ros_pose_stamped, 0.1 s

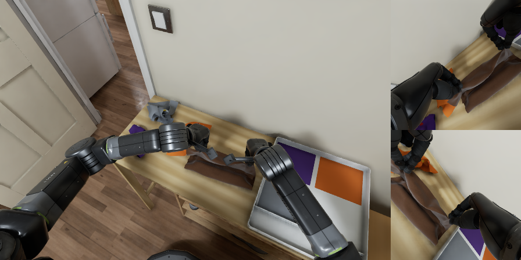R 553 -99 951, 0 0 -100, 91 41 0, 0, tips 16 39 126, 25 49 125, 9 50 127, -10 43 56, -22 42 51. L 514 70 968, -1 0 -100, -100 4 1, 0, tips 16 -46 124, 25 -49 125, 5 -44 124, -10 -43 56, -22 -42 51. Base. Camera 182 -123 1613, 50 31 -81, 47 -88 -5
right_pose: {position: {x: 0.5534, y: -0.0985, z: 0.9512}, orientation: {x: 0.542, y: 0.840, z: 0.000, w: 0.001}}
right_gripper: {position: 0.0000}
right_thumb: {thumb_x: 0.0158, thumb_y: 0.0388, thumb_z: 0.1263}
right_index: {index_x: 0.0253, index_y: 0.0487, index_z: 0.1252}
right_middle: {middle_x: 0.0086, middle_y: 0.0496, middle_z: 0.1270}
right_ring: {ring_x: -0.0102, ring_y: 0.0430, ring_z: 0.0560}
right_little: {little_x: -0.0220, little_y: 0.0418, little_z: 0.0509}
left_pose: {position: {x: 0.5141, y: 0.0697, z: 0.9684}, orientation: {x: 0.694, y: -0.720, z: -0.004, w: 0.001}}
left_gripper: {position: 0.0000}
left_thumb: {thumb_x: 0.0155, thumb_y: -0.0459, thumb_z: 0.1237}
left_index: {index_x: 0.0246, index_y: -0.0495, index_z: 0.1255}
left_middle: {middle_x: 0.0053, middle_y: -0.0440, middle_z: 0.1237}
left_ring: {ring_x: -0.0097, ring_y: -0.0433, ring_z: 0.0556}
left_little: {little_x: -0.0220, little_y: -0.0418, little_z: 0.0506}
base: {forward: 0.0000, left: 0.0000, turn_left: 0.000}

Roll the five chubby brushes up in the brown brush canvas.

right_pose: {position: {x: 0.5448, y: -0.1042, z: 0.9580}, orientation: {x: 0.564, y: 0.826, z: -0.003, w: -0.003}}
right_thumb: {thumb_x: 0.0164, thumb_y: 0.0614, thumb_z: 0.1183}
right_index: {index_x: 0.0214, index_y: 0.0393, index_z: 0.1218}
right_middle: {middle_x: 0.0057, middle_y: 0.0398, middle_z: 0.1218}
right_ring: {ring_x: -0.0104, ring_y: 0.0432, ring_z: 0.0559}
right_little: {little_x: -0.0216, little_y: 0.0417, little_z: 0.0512}
left_pose: {position: {x: 0.5142, y: 0.0700, z: 0.9686}, orientation: {x: 0.694, y: -0.720, z: -0.003, w: 0.001}}
left_thumb: {thumb_x: 0.0160, thumb_y: -0.0569, thumb_z: 0.1187}
left_index: {index_x: 0.0210, index_y: -0.0398, index_z: 0.1222}
left_middle: {middle_x: 0.0052, middle_y: -0.0407, middle_z: 0.1217}
left_ring: {ring_x: -0.0098, ring_y: -0.0435, ring_z: 0.0555}
left_little: {little_x: -0.0214, little_y: -0.0410, little_z: 0.0514}
